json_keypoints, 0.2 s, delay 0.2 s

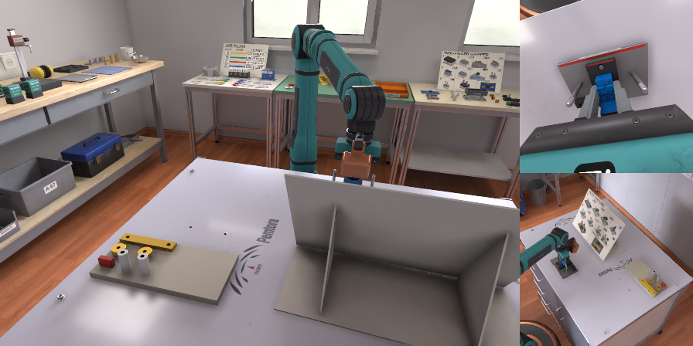R 509 219 58, 0 0 -100, -2 100 0, 26. Base. Camera 1367 232 520, -84 -28 -47, -31 95 0
{"arm": {"points": [509.2, 219.2, 177.8, 509.8, 196.1, 57.8, 508.8, 242.3, 57.8]}, "base": [0.0, 0.0, 0.000]}

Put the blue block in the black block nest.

{"arm": {"points": [509.3, 218.7, 177.6, 509.9, 188.1, 57.7, 508.5, 249.3, 57.6]}}
